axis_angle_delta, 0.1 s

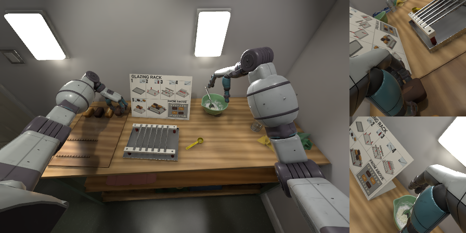R 741 -121 281, 0 0 -100, 82 57 0, 119, tips 21 -14 152, 30 130 154, 6 130 155. L 721 523 63, 0 0 -100, -14 99 0, 40, tips 21 -27 154, 34 -87 154, 9 -88 155. Base. Camera 110 14 726, 67 12 -73, 17 -99 0

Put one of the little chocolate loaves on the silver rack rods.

right position: -0.1 0.0 0.0; thumb: 0.0 0.0 0.0; index: 0.0 0.0 0.0; middle: 0.0 0.0 0.0
left position: -0.2 0.1 3.7; rotation: -0.89 0.45 0.05 0.1; gripper: 2.5; thumb: 0.1 -0.9 -0.1; index: 0.0 0.4 -0.1; middle: 0.0 0.4 -0.1
base: 0.0 0.0 0.0
